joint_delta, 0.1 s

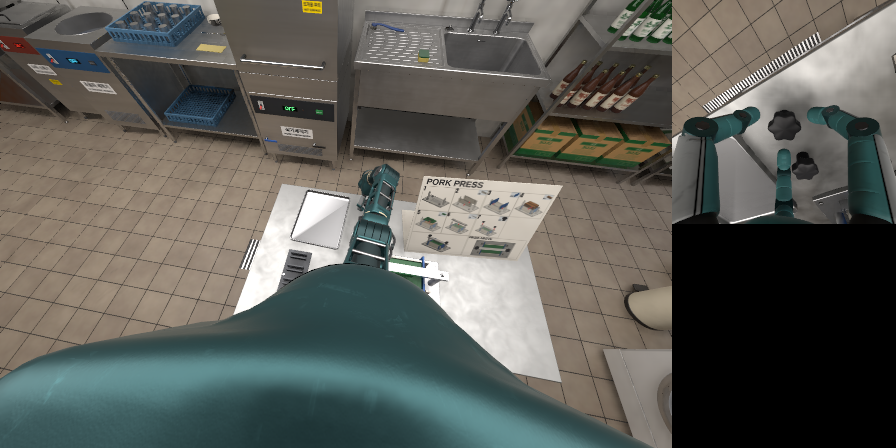R joints 7 40 44 29 -54 132, 640 -29 37, 0 0 -100, -87 -50 0, 64, tips 0 -41 152, 34 20 152, -35 20 152. Torso joints 784. Base. Camera 94 11 811, 47 8 -88, 17 -99 0

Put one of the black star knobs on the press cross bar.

R500502487504510493500i500501500m500500500 B500500500
